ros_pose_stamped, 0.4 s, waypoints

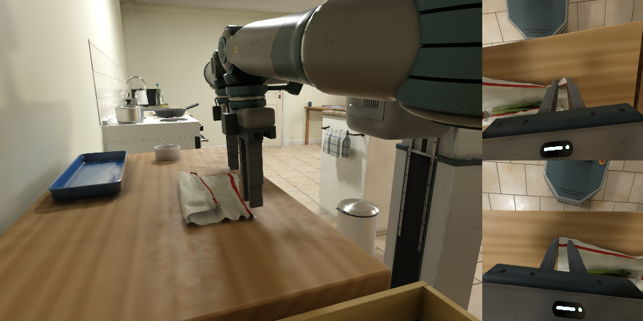R 483 -15 36, -4 -1 -100, -6 100 -1, 24. L 468 248 39, -5 -1 -100, -20 98 0, 24. Base. Camera 539 742 235, -10 -96 -24, -99 11 -2
right_pose: {position: {x: 0.4825, y: -0.0151, z: 0.0365}, orientation: {x: 0.031, y: -0.999, z: 0.005, w: 0.021}}
right_gripper: {position: 0.0241}
left_pose: {position: {x: 0.4679, y: 0.2480, z: 0.0393}, orientation: {x: 0.099, y: -0.995, z: 0.001, w: 0.023}}
left_gripper: {position: 0.0238}
base: {forward: 0.0000, left: 0.0000, turn_left: 0.000}

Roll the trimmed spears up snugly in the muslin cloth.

right_pose: {position: {x: 0.4771, y: -0.0151, z: 0.0198}, orientation: {x: 0.030, y: -0.999, z: 0.005, w: 0.024}}
left_pose: {position: {x: 0.4620, y: 0.2505, z: 0.0283}, orientation: {x: 0.099, y: -0.995, z: 0.000, w: 0.025}}
